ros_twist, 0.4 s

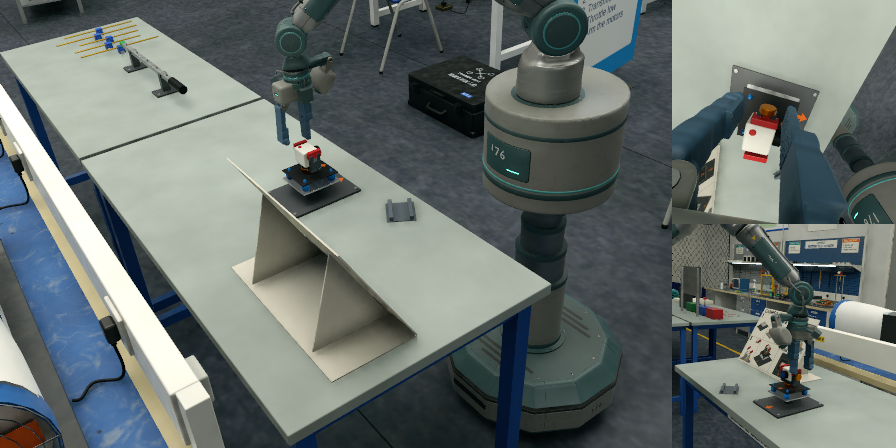R 546 -319 144, 0 1 -100, -100 0 0, 48. Base. Camera 1262 1044 915, -41 -72 -56, -83 55 -9

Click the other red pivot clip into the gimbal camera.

twist: {linear: {x: -0.005, y: -0.037, z: 0.054}, angular: {x: 0.00, y: 0.00, z: 0.00}}
gripper: {position: 0.055}
cmd_vel: {linear: {x: 0.000, y: 0.000}, angular: {z: 0.000}}
